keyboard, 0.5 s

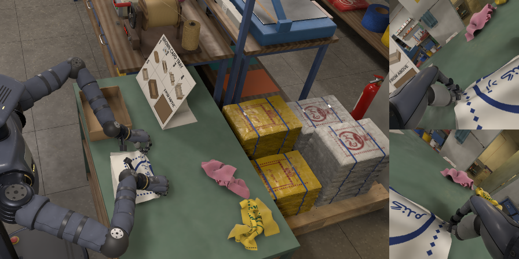R 13 1405 982, 20 98 7, 91 -21 35, 0, tips 16 34 125, 19 47 124, 7 45 125, -10 43 56, -22 42 51. L -76 1406 1205, 19 98 7, -91 20 -35, 0, tips 15 -39 126, 25 -50 125, 9 -53 127, -10 -43 56, -22 -42 50. Base. Camera 2270, 8 72 69, 99 -11 0

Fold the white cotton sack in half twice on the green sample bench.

R> z41 thumb -3 -45 9 index 4 39 7 middle 2 38 6 ring 0 -3 9 little 0 -2 6 L> z43 thumb -3 53 10 index 4 -39 5 middle 2 -38 6 ring 0 3 9 little 0 1 6
